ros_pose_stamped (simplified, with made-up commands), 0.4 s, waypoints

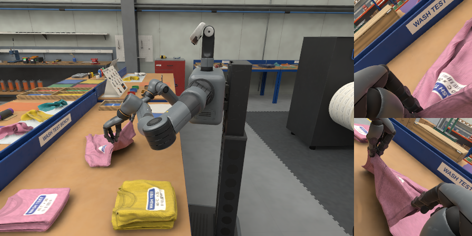R 426 -50 149, -5 18 -98, 85 52 5, 96, tips 17 -13 122, 29 105 124, 6 107 125, -18 106 121. L 488 199 128, 0 0 -100, -98 -18 0, 0, tips 16 -38 125, 24 -52 125, 6 -52 126, -13 -47 121. Base. Camera 29 1125 606, 14 -93 -35, -99 -15 1
right_pose: {position: {x: 0.4258, y: -0.0504, z: 0.1493}, orientation: {x: -0.485, y: -0.870, z: -0.066, w: 0.064}}
right_gripper: {position: 0.0960}
right_thumb: {thumb_x: 0.0167, thumb_y: -0.0128, thumb_z: 0.1218}
right_index: {index_x: 0.0289, index_y: 0.1047, index_z: 0.1239}
right_middle: {middle_x: 0.0056, middle_y: 0.1072, middle_z: 0.1248}
right_ring: {ring_x: -0.0179, ring_y: 0.1065, ring_z: 0.1211}
left_pose: {position: {x: 0.4879, y: 0.1993, z: 0.1285}, orientation: {x: 0.768, y: -0.641, z: 0.001, w: 0.000}}
left_gripper: {position: 0.0000}
left_thumb: {thumb_x: 0.0158, thumb_y: -0.0382, thumb_z: 0.1245}
left_index: {index_x: 0.0239, index_y: -0.0523, index_z: 0.1255}
left_middle: {middle_x: 0.0056, middle_y: -0.0522, middle_z: 0.1256}
left_ring: {ring_x: -0.0126, ring_y: -0.0473, ring_z: 0.1209}
base: {forward: 0.0000, left: 0.0000, turn_left: 0.000}

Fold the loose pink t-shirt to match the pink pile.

right_pose: {position: {x: 0.4263, y: -0.0546, z: 0.1487}, orientation: {x: -0.472, y: -0.859, z: -0.141, w: 0.141}}
right_thumb: {thumb_x: 0.0174, thumb_y: -0.0128, thumb_z: 0.1222}
right_index: {index_x: 0.0294, index_y: 0.1062, index_z: 0.1231}
right_middle: {middle_x: 0.0056, middle_y: 0.1047, middle_z: 0.1253}
right_ring: {ring_x: -0.0177, ring_y: 0.1064, ring_z: 0.1210}
left_pose: {position: {x: 0.4881, y: 0.2001, z: 0.1282}, orientation: {x: 0.768, y: -0.640, z: 0.000, w: 0.000}}
left_thumb: {thumb_x: 0.0215, thumb_y: -0.0756, thumb_z: 0.1059}
left_index: {index_x: 0.0218, index_y: -0.0285, index_z: 0.1142}
left_middle: {middle_x: 0.0056, middle_y: -0.0400, middle_z: 0.1188}
left_ring: {ring_x: -0.0129, ring_y: -0.0472, ring_z: 0.1209}
